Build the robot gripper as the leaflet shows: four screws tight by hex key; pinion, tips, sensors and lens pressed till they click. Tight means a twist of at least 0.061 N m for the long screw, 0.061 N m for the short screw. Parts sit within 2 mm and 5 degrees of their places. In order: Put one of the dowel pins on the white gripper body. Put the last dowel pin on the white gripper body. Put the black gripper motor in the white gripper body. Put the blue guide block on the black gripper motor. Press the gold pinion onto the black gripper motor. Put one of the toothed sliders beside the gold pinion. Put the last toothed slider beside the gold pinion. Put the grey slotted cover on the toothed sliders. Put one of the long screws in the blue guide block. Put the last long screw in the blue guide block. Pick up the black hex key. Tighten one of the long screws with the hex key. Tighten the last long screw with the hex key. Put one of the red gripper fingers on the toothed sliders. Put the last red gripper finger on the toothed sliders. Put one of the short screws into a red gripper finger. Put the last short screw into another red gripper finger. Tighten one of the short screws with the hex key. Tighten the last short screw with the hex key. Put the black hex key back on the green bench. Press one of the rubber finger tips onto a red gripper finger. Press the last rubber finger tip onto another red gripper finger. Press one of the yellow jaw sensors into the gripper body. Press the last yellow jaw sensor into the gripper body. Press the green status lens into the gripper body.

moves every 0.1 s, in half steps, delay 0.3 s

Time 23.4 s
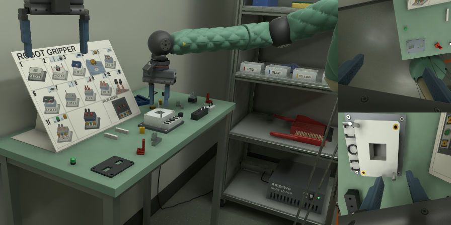C520 R493598546501600500403501525042e612532590 L439538436500600500580500561110e485445323

R503484500
R503474500
R503466500
R510462510
R523464532
R539472559
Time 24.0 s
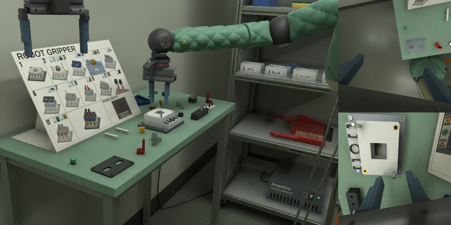C520 R493594546500600500403501525042e612530591 L439538436500600500580500561110e485445323

R556484582
R566492599
R568496600
R568498603
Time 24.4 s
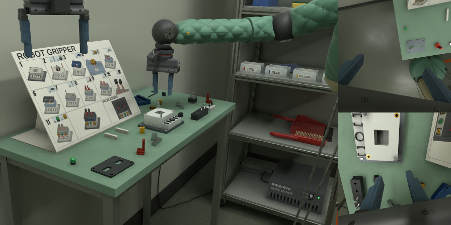C520 R501588558500600500403500525042e621526598 L439538436500600500580500561110e485445323

R570498604e571496528
R566498599
R562500594
R555506586502502501500
